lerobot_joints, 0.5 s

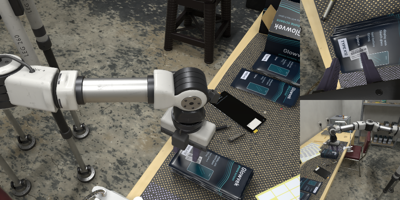R joints -33 97 -102 48 -75 87 -58, 617 566 828, -2 -1 -100, 68 74 -3, 40. Torso joints 554. Camera 1020 449 1492, -66 7 -75, 19 98 -8
{"j1.pos": -32.5, "j2.pos": 97.0, "j3.pos": -102.4, "j4.pos": 48.4, "j5.pos": -75.4, "j6.pos": 86.5, "j7.pos": -57.8, "grip.pos": 37, "t1.pos": 554.3}

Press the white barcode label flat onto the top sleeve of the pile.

{"j1.pos": -17.6, "j2.pos": 107.5, "j3.pos": -99.8, "j4.pos": 80.7, "j5.pos": -82.6, "j6.pos": 73.4, "j7.pos": -39.4, "grip.pos": 95, "t1.pos": 554.6}
